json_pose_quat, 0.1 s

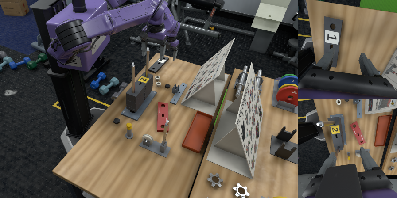R 451 -150 1090, 0 1 -100, 99 -15 0, 72. L 488 271 827, 1 0 -100, 95 -30 1, 72. Base. Camera 589 -991 1631, -12 71 -69, 98 21 5
{"right": {"position": [0.451, -0.150, 1.090], "rotation": [0.003, -0.760, -0.650, -0.002], "gripper": 0.072}, "left": {"position": [0.488, 0.271, 0.827], "rotation": [0.002, 0.806, 0.592, 0.002], "gripper": 0.072}, "base": [0.000, 0.000, 0.000]}

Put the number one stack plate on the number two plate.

{"right": {"position": [0.494, -0.170, 1.060], "rotation": [-0.001, -0.730, -0.683, 0.001]}}
